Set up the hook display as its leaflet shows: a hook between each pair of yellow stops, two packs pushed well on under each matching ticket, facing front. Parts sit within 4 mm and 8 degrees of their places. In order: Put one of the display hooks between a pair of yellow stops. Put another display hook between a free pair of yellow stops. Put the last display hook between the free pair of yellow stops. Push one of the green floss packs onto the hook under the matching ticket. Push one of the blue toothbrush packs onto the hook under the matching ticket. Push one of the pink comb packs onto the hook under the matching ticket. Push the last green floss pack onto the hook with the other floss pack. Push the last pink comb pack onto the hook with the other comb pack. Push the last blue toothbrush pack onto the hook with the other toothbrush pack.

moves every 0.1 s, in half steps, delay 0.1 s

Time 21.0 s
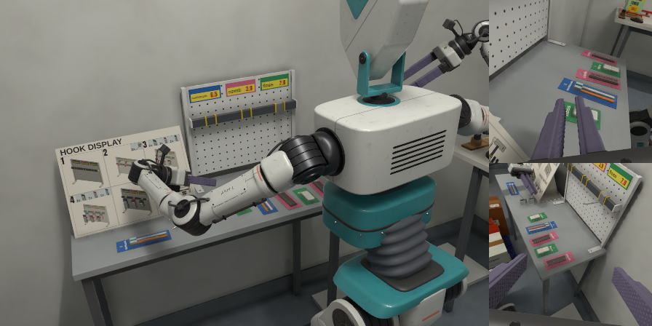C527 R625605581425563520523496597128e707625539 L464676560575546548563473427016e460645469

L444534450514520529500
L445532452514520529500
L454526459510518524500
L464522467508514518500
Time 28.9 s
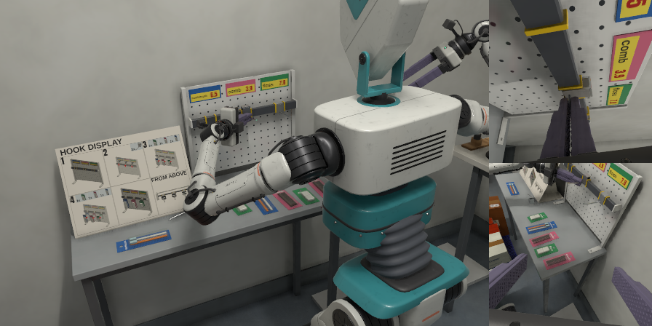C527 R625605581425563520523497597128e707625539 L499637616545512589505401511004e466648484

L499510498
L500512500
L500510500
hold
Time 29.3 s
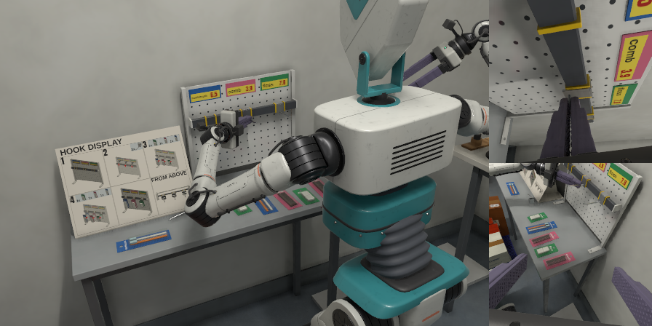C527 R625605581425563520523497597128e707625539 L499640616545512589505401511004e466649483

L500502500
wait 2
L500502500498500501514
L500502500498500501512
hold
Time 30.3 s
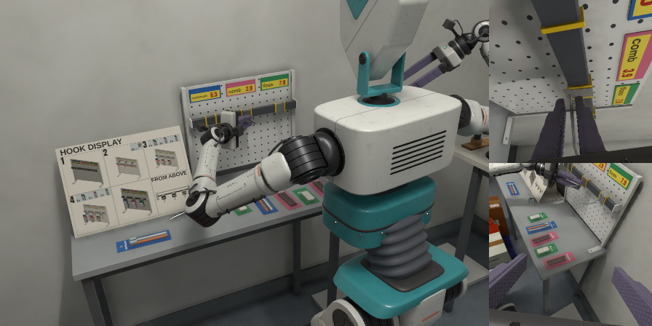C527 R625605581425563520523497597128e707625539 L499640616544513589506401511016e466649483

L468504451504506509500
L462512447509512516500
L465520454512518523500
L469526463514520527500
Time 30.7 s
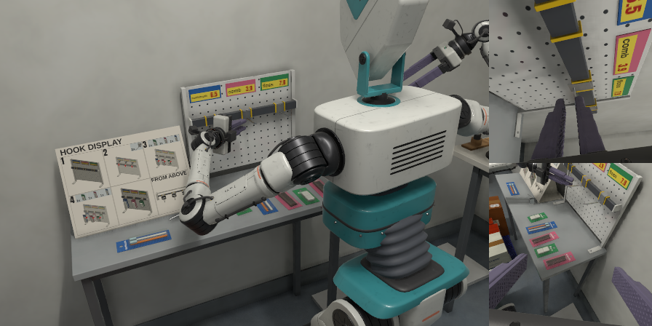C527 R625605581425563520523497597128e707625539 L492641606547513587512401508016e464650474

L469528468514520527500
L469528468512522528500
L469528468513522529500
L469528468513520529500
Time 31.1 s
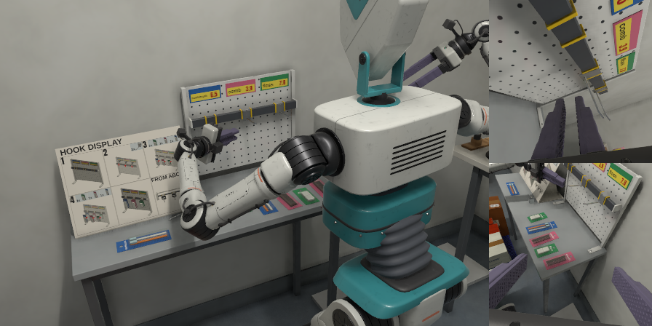C527 R625605581425563520523497597128e707625539 L485647598558515580533406494016e465652472

L467528468513520529500
L467530468512520528500
L469530468514520527500
L467530468514520529500
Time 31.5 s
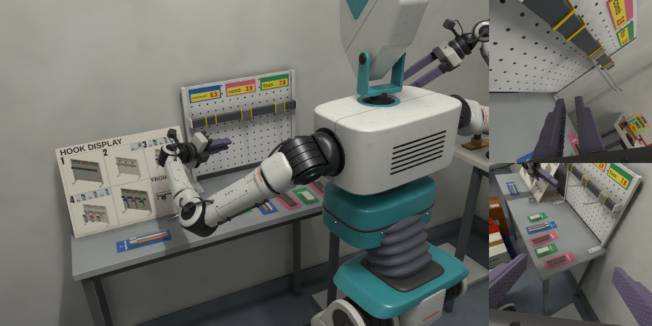C527 R625605581425563520523496597128e707625539 L478653590566521573550416479016e464650473

L467530468513520529500
L466532467510520528500
L466530467512520528500
L466530467513520529500
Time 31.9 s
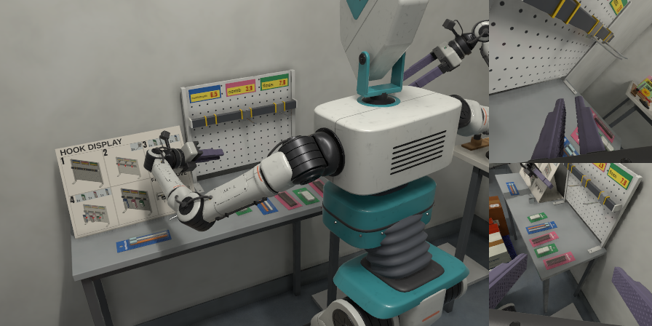C527 R625605581425563520523496597128e707625539 L471660583571529565562431463016e463647476

L467532468513520529500
L464530467512520528500
L464532467512520528500
L464532467513520529500
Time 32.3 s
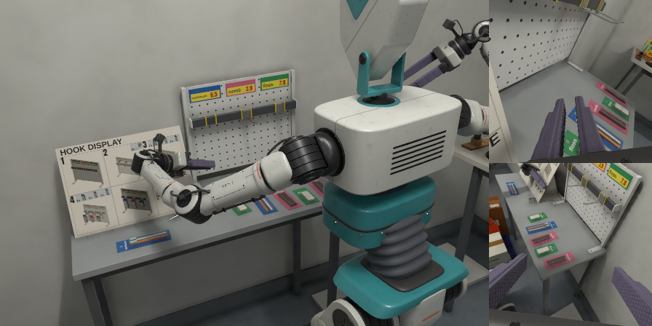C527 R625605581425563520523496597128e707625539 L463667576573538557568450446016e461643479

L464532467513520529500
L464530467513520529500
L464530467513520529500
L462532468513520529500
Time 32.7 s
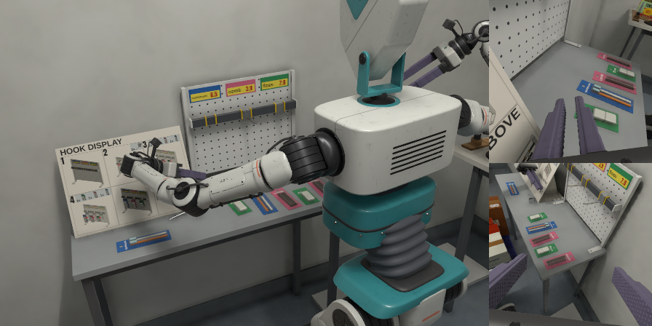C527 R625605581425563520523496597128e707625539 L455673568572548550567471432016e460639481

L462530468512520528500
L463530470512520528500
L466530471512520528500
L467528473511518526500
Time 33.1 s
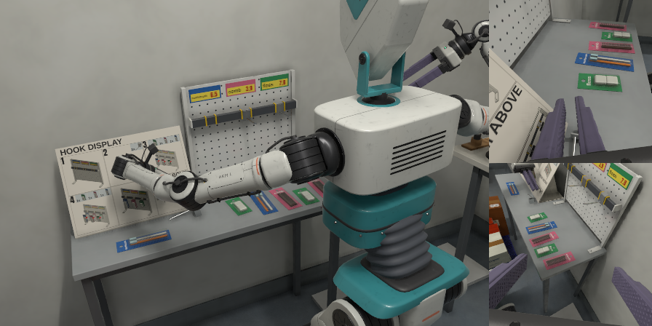C527 R625605581425563520523496597128e707625539 L447680561568558545560492420016e458636482

L471522478509514522500
L477518482505512517500
L480518483504510515500
L483514486506510513500
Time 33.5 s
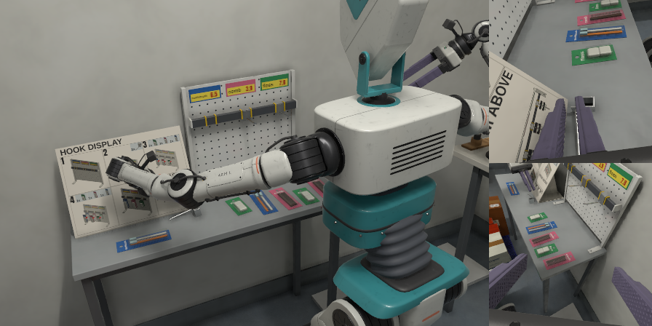C527 R625605581425563520523496597128e707625539 L441685556562566542550507414016e458634482

L490508491504506509500
hold
hold
L503518503
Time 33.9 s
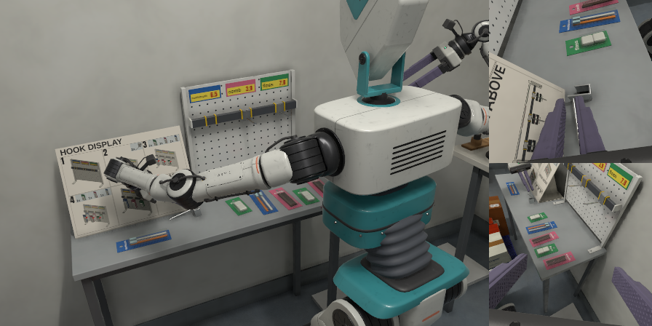C527 R625605581425563520523496597128e707625539 L438687554560569541545513412016e457634481

L509534505
L512544508499502498500
L510542509
L510534509
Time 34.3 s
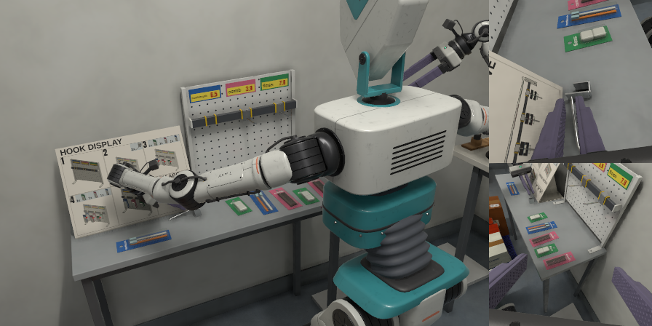C527 R625605581425563520523496597128e707625539 L440693555560569540545512412016e459635483

L509526505
L503514503501500502500
L501504502
hold
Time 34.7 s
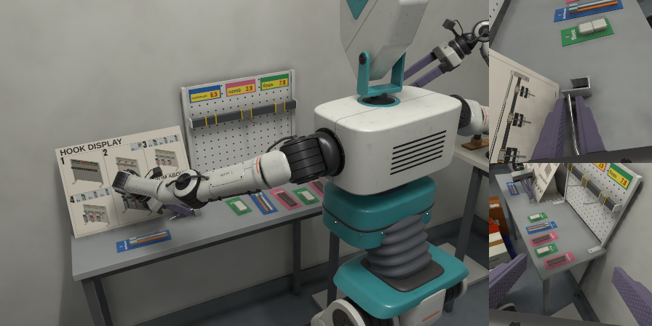C527 R625605581425563520523496597128e707625539 L442699556561569540545513411016e460637486

hold
L500500500500500500484
hold
hold
hold
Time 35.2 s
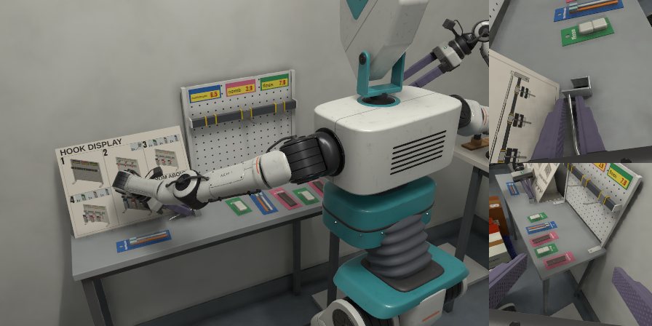C527 R625605581425563520523496597128e707625539 L442699557560569540545513411008e460637486

L499496498
L502478495498496494500
L505456491496492491500
L509434490491488484500
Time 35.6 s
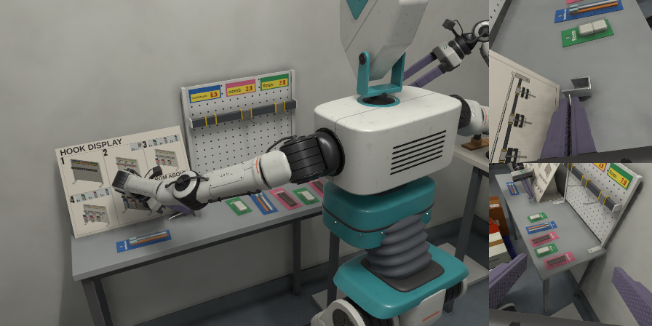C527 R625605581425563520523497597128e707625539 L442697556561568541546511412004e460637484

L514422492489486479500
L517428504489484474500
L520442515488480472500
L521452524486480471500
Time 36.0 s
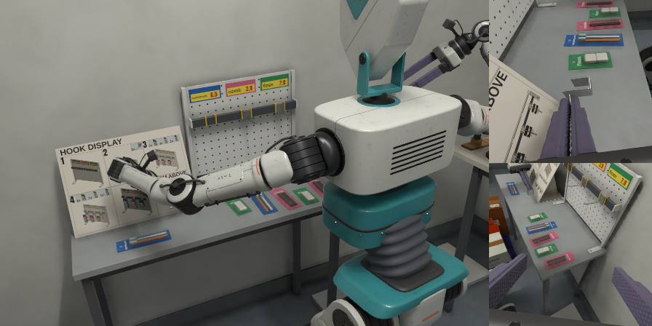C527 R625605581425563520523497597128e707625539 L444682555566563542556498417004e457636478

L520456526486480471500
L521458528486480473500
L521460528486480473500
L521460528488480472500
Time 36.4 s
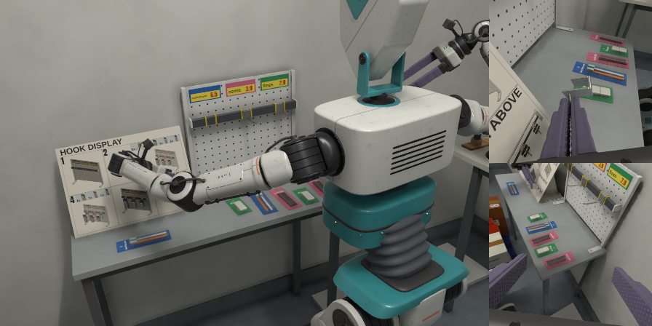C527 R625605581425563520523497597128e707625539 L449672561571553547565476428004e457635479

L520460526488480472500
L518458527486480473500
L518458527486480473500e503512501
L519458529486480473500
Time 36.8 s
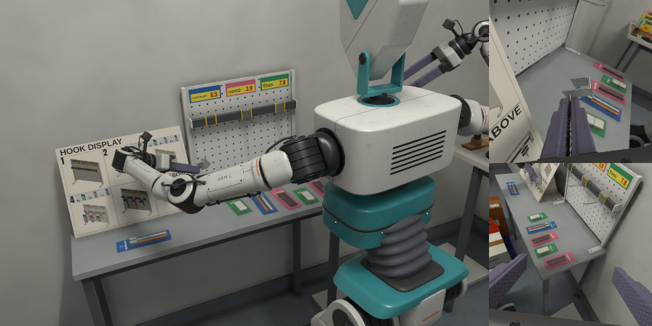C527 R625605581425563520523496597128e707625539 L453663567573543553568456442004e458636479

L518460527486480471500
L516458528487480471500
L516460528488480472500
L516458528486480473500
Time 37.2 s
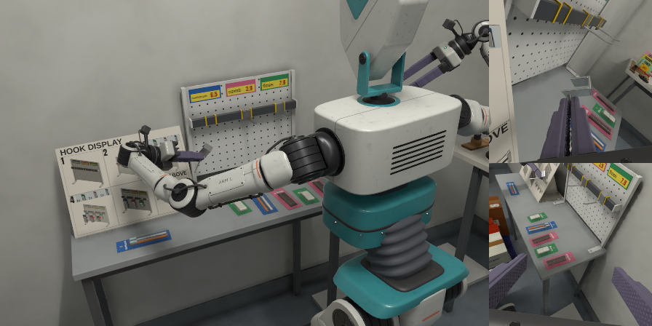C527 R625605581425563520523496597128e707625539 L457654573573534559564436458004e458639478

L516460528486480473500
L516460528486480473500
L516460528486480473500
L516460528486480473500
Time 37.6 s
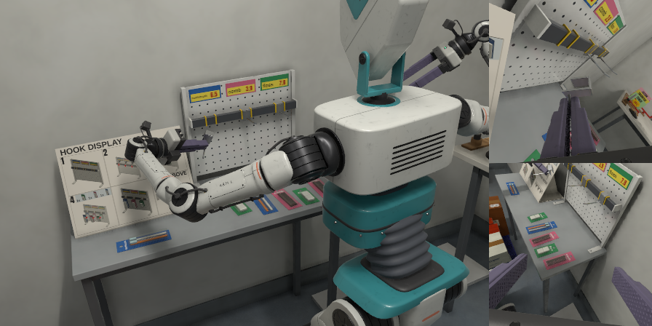C527 R625605581425563520523497597128e707625539 L461645579569527567555420475004e459640475

L516460528488480472500
L515460526487480471500
L514460529486480471500
L512466532486480473500
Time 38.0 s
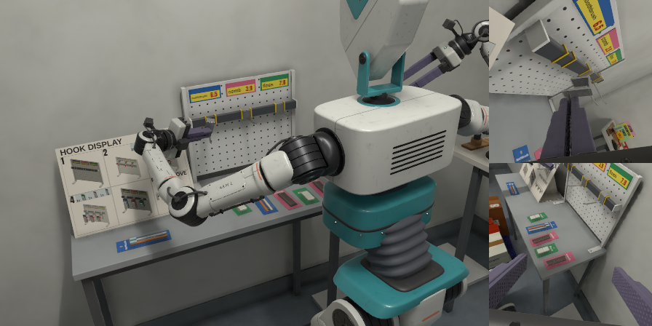C527 R625605581425563520523497597128e707625539 L464637585563520575539408491004e459642472

L509472537487480475500
L506482543488482477500
L503492547489484479500
L501500543492486482500
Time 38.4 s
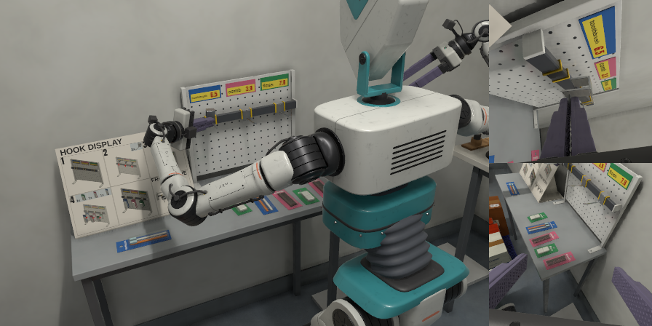C527 R625605581425563520523496597128e707625539 L467631594555517582521402506004e459641473

L501500532494490487500
L500500515
L500500504499498498500
hold
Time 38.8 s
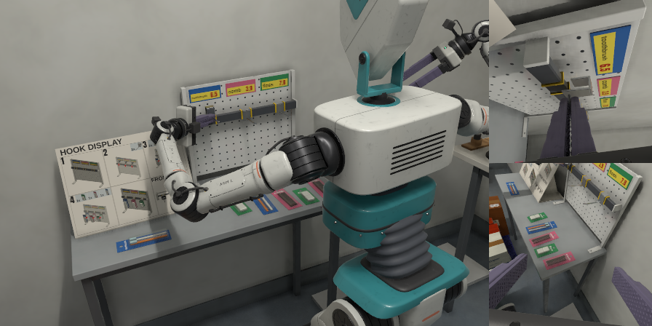C527 R625605581425563520523496597128e707625539 L467630601551516585511401512004e459641477

hold
L499502503
L498504505
L499506507498498501500
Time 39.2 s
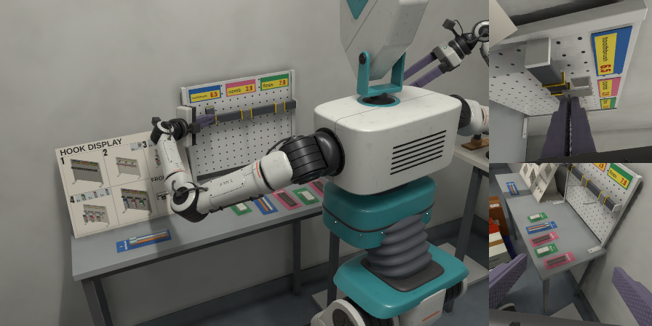C527 R625605581425563520523496597128e707625539 L467631601551516585510401512004e459641477

L498506510
L497506508
L498508505
L501510502
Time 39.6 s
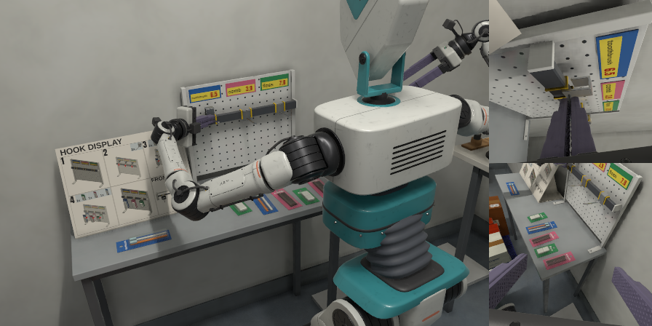C527 R625605581425563520523496597128e707625539 L466632603550517585510401513004e460641478

L500512500
L500512500
L500512500
L502516499
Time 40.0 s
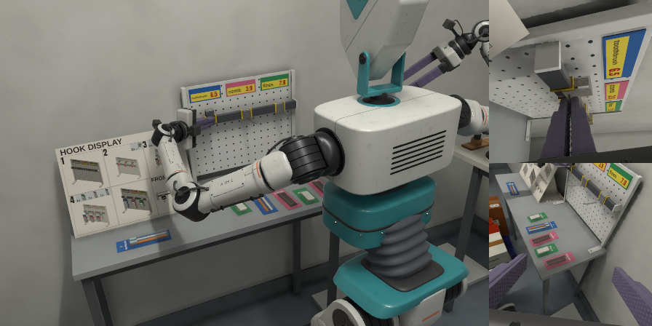C527 R625605581425563520523496597128e707625539 L466634603550516585511401512004e460642478

L500510500
L499510498
L499510498
L502512499
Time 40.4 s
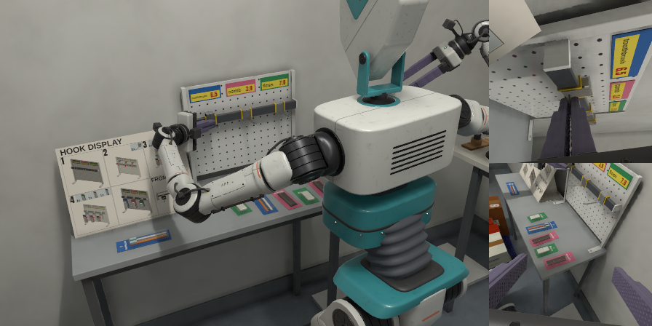C527 R625605581425563520523497597128e707625539 L466637603550517585510401513004e461643478

L502510499
L500510500
L499510498
L499506498
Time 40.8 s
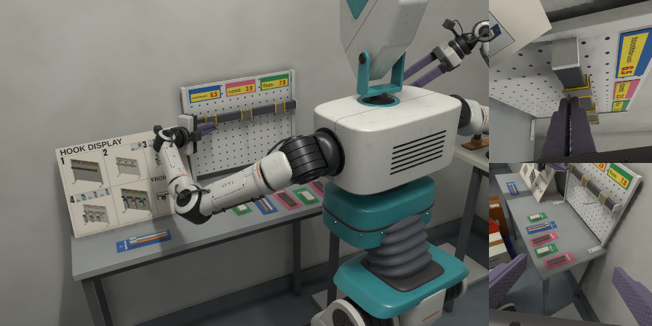C527 R625605581425563520523497597128e707625539 L466640603550517585510401513004e461644478

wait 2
L499504498498500501540
L499504498498500501540
L499504498498500501540
L499504498498500501540
L499504498498500501540
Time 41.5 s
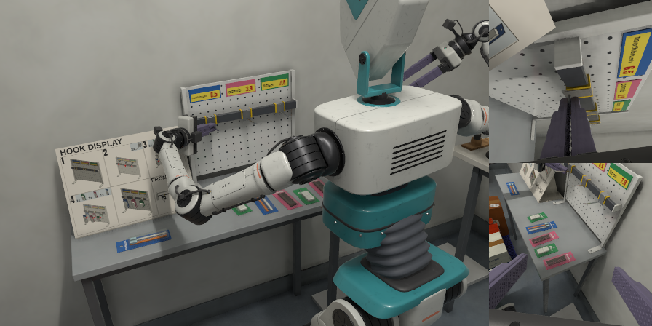C527 R625605581425563520523496597128e707625539 L466640603550516585510401513004e461644478

L500500500500500500530
hold
hold
L493496490
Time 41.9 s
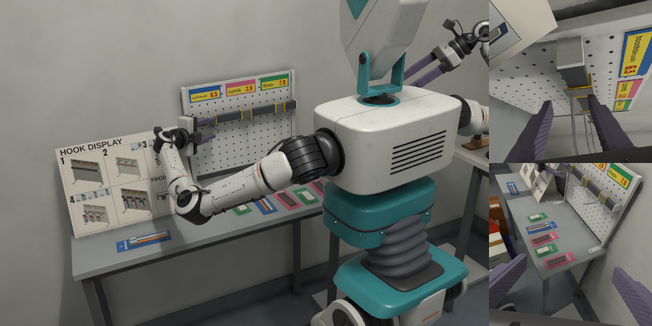C527 R625605581425563520523497597128e707625539 L466640603550517585511401513053e461644478

L485494474
L481492450
L484490426
L495492417504498500500
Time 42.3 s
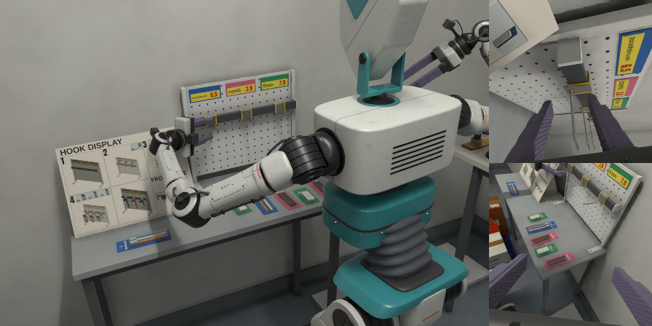C527 R625605581425563520523497597128e707625539 L463639597550517585511401513053e460644473

L511494419512496503500
L519498444521494508500e519526422
L519498479527490512500e529542457
L516502502530488513500e535552481
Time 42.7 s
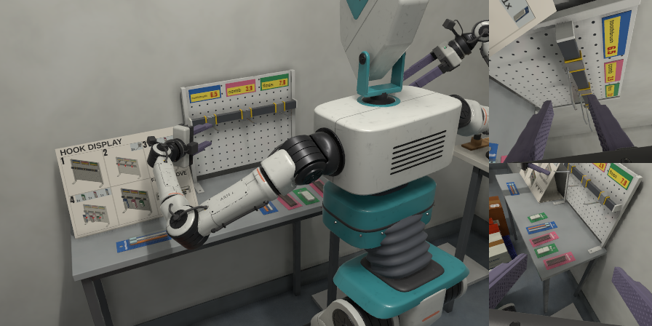C527 R625605581425563520523497597128e706625539 L465638581546511588514401505053e461646453

L516502506532486513500e541554489
L513504505530482513500e545556489
L512506503526480515500
L512512503522476515500
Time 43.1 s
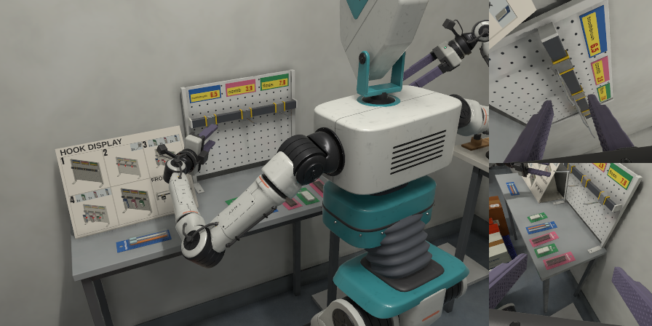C527 R625605581425563520523497597128e707625539 L468639582533493594526405484053e472660449

L512516502517472514500
L511522500512470517500
L510528498503470518500
L511530500496472517500
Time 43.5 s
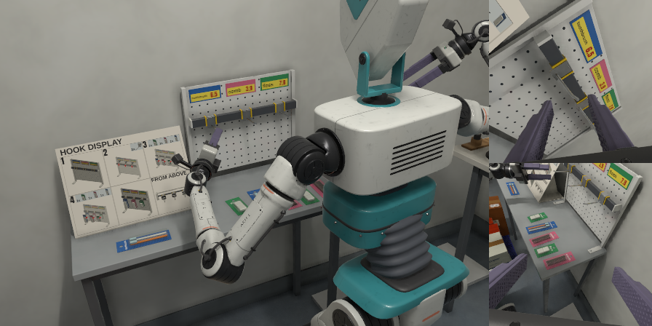C527 R625605581425563520523497597128e707625539 L471643582514486598542411481053e480667443

L515526500496478515500
L516522497493482514500e419406483
L510528493488482514500e402378499
L501542487481478517500e429400511
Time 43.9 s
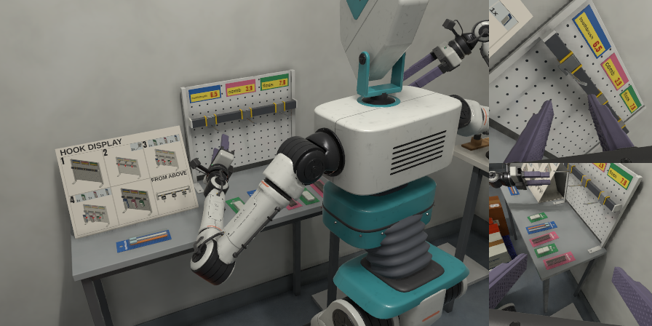C527 R625605581425563520523496597128e707625539 L474648582501490599553416491053e471656440

L503548486475478517500
L508548488470482517500
L512546488469488520500
L513544486469490520500
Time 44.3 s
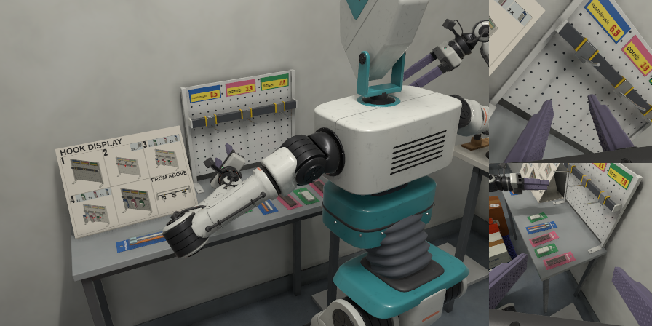C527 R625605581425563520523496597128e707625539 L475657579485506599563424514053e460640443

L513542486468494518500
L515542485468496518500
L514540483467498519500
L514538483466500517500
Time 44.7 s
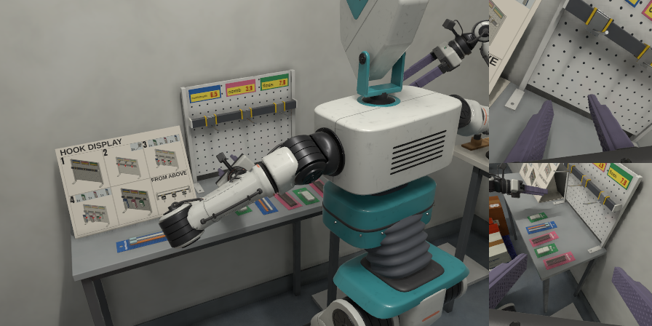C527 R625605581425563520523496597128e707625539 L478668575477529593573442536053e457638448

L514536481468504516500
L515534480468506516500
L515532478468506516500
L513532479468506518500
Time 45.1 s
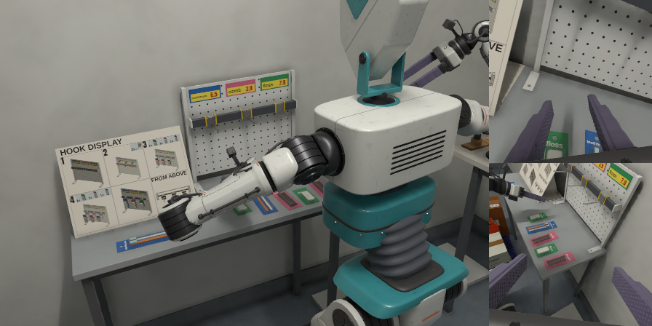C527 R625605581425563520523496597128e707625539 L481675571475546585579459545053e456637452

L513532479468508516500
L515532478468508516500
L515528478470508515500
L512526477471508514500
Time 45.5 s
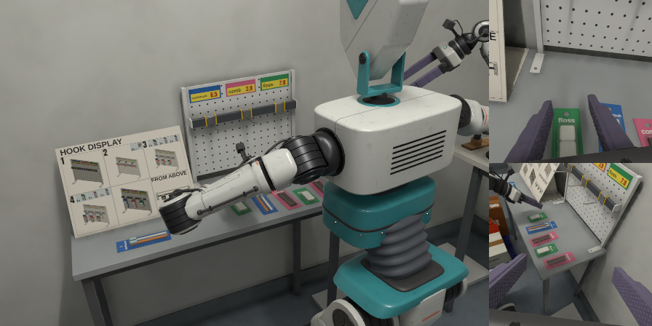C527 R625605581425563520523496597128e707625539 L484682567472562574586482548053e456637459

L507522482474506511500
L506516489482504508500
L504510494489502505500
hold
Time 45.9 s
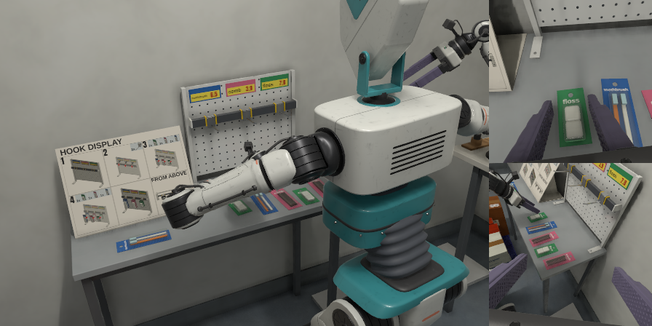C527 R625605581425563520523496597128e707625539 L486686563470572563589498545053e456638465

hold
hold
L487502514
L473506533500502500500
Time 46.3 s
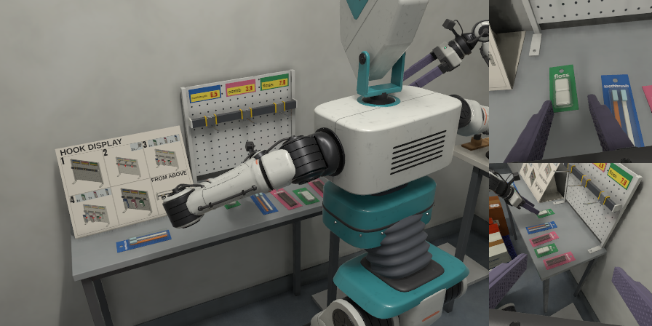C527 R625605581425563520523496597128e707625539 L487687562469573562589500545053e456638466

L460514550
L455520556
L468532542500502500500
L484540524
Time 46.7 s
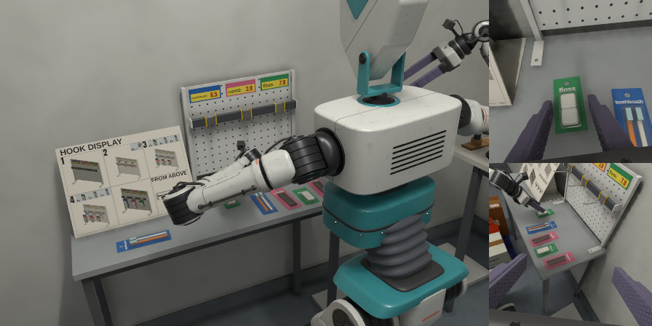C527 R625605581425563520523496597128e707625539 L479690572470573562590500544053e456638469

L494540511
L498534505
L499520503
hold
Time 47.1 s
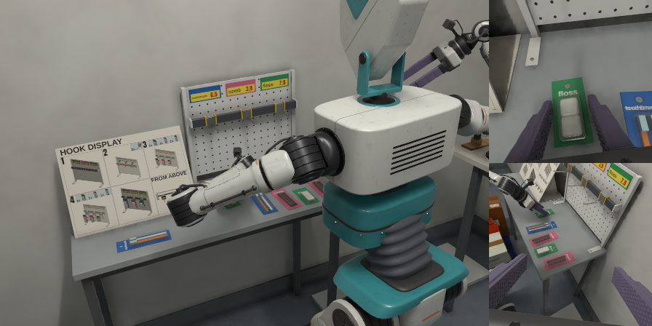C527 R625605581425563520523496597128e707625539 L476698576470573562590500544053e458641470

hold
hold
L500482500
L498466501
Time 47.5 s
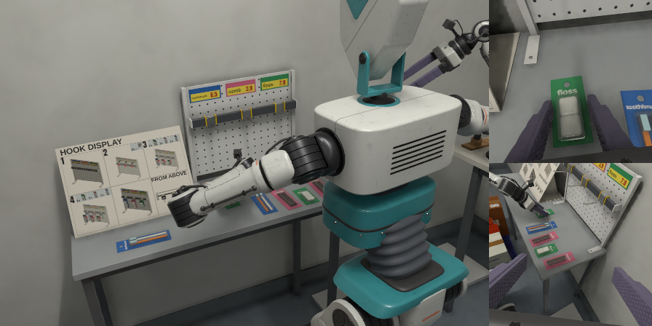C527 R625605581425563520523497597128e707625539 L476698576470573562590500543053e458640470

L493478505
L489504509
L492522508
L499526503
